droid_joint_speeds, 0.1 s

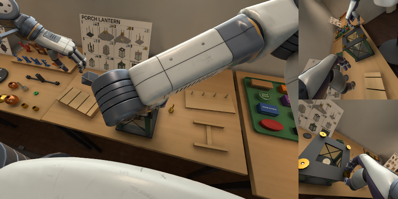R joints 109 -5 -94 122 81 -106 142, 330 73 985, 1 0 -100, 95 -30 1, 17, tips 12 30 124, 23 61 125, 6 63 124, -10 42 56, -22 42 51. L joints 82 88 -73 103 124 -80 -60, 425 393 1004, 0 0 -100, -25 97 0, 44, tips 15 -17 124, 24 -77 125, 6 -76 125, -10 -40 66, -21 -39 59. Torso joints 647. Base. Head 14 55. Camera 119 17 1348, 56 14 -82, 24 -97 0

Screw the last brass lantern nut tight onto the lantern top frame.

[0.00, -0.02, 0.01, -0.03, 0.03, -0.02, 0.02, 0.78, 0.005, -0.024, -0.001, -0.001, 0.021, 0.000, 0.002, 0.024, 0.002, 0.000, 0.000, 0.000, 0.000, 0.000, 0.000, 0.00, 0.01, 0.00, 0.01, 0.01, 0.00, -0.01, 0.54, 0.000, 0.000, 0.000, 0.000, 0.000, 0.000, 0.000, 0.000, 0.000, 0.000, 0.000, 0.000, 0.000, 0.000, 0.000, 0.000, 0.000, 0.000, 0.00, 0.00, 0.00]
